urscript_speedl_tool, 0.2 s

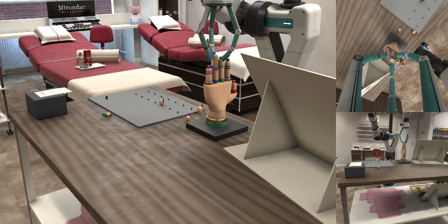R 136 192 1035, -1 100 0, 78 1 62, 32, tips 0 -23 200, 19 11 199, -20 11 199. Base. Camera 1285, -1 33 94, 100 2 0

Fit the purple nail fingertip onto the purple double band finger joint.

speedl(in_tool([0.004, -0.004, -0.096, 0.00, 0.00, 0.00]), a=5)
rq_move(208)
set_thumb([0.000, 0.000, 0.000])
set_index([0.000, 0.000, 0.000])
set_middle([0.000, 0.000, 0.000])
set_base([0.000, 0.000, 0.00])
